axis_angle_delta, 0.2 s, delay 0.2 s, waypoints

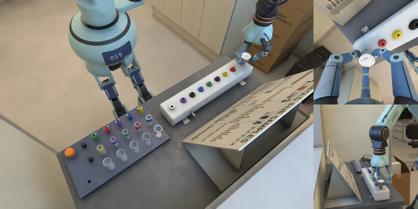R 470 369 79, 0 0 -100, -89 -45 0, 39, tips 0 -23 147, 25 15 147, -26 15 147. Base. Camera 746 -203 592, -48 27 -83, 56 83 -5

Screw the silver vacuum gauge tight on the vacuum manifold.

position: -0.1 0.0 0.0; rotation: 0.00 0.00 -1.00 11.5; gripper: 2.1; thumb: 0.0 1.1 -0.6; index: -1.8 -1.0 -0.8; middle: 1.8 -0.9 -0.8
base: 0.0 0.0 0.0
